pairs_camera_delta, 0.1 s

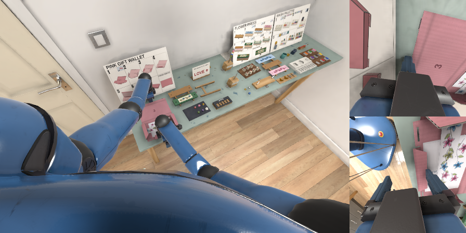R -57 138 862, 1 50 87, -38 -80 46, 94. L -179 -118 1017, -1 47 88, 38 82 -43, 0. Base. Head 13 61. Camera 844, 0 -49 -87

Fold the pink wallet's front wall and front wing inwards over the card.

R: position x=+1 y=-1 z=-8 | L: position x=+0 y=+2 z=+1 rotation rx=-0.2 ry=+0.0 rz=+0.0 | base forward=+0 left=+0 turn_left=+0.0 | head pan=-0.1 tilt=+0.0
